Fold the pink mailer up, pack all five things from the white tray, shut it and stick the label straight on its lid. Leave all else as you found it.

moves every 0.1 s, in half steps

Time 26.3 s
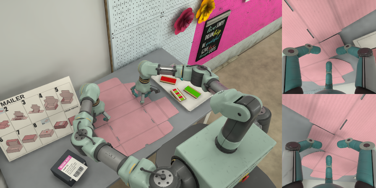C550 R506773471491599495416489447045t500472632i527516633m473516633e579707454 L449772435509599506416511447045t500529632i528484633m472484633e452705361

R437476457488500518500t500496501 L542478521512500482500t500503500
R441492458484500526500 L550492524517500475500t500504501
R446502462481500531500 L551502526519500469500
R449506467480500535500t500499500 L550508527522500466500
R452512470479500537500 L549512529523500465500
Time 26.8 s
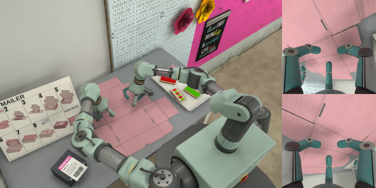C550 R492770462475595484419470449047t500469633i527516633m473516633e575710452 L459769441525595516419530449047t500531633i528484633m472484633e453708361

R455518469480500535500 L544518528522500466500
R464524474481500531500 L540522524519500469500
R472528478484500526500 L533526519516500474500
R480530484491500518500 L527530514511498483500
R486530486494500511500 L519530508
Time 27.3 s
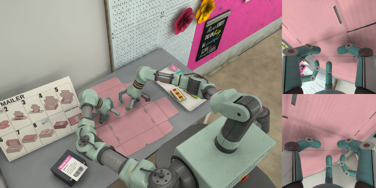C550 R484775457457586473427449454047t500469633i527516633m473516633e576719448 L467774446544586527427551454047t500531633i528484633m472484633e456716361

R493524489 L513522506
R498512493 L507512501
R502494497505500494500 L501488498498500506500t500501500
R506472499508500486500t500499501 L498466496493500512500
R521446509513500477500t500498501e489442520 L483442489485500522500
